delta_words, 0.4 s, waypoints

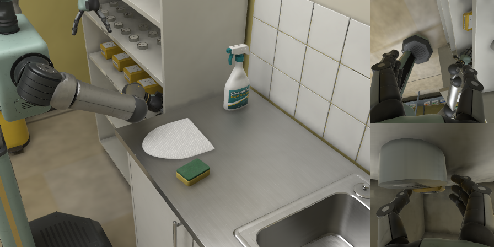R -56 1118 1672, 76 60 26, -32 -1 95, 83, tips 0 -52 145, 23 46 147, 0 48 147, -23 45 147. L -407 768 1792, 2 99 -14, 100 -1 8, 126, tips 0 76 145, 23 -74 147, 0 -74 147, -23 -74 147. Camera 1875, 0 58 82, 100 0 0

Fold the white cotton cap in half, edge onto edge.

R left 2 up 5 near 1 tipaway 0 open 2t500499500i500505500m500502500r500506500 L right 0 tipaway 0
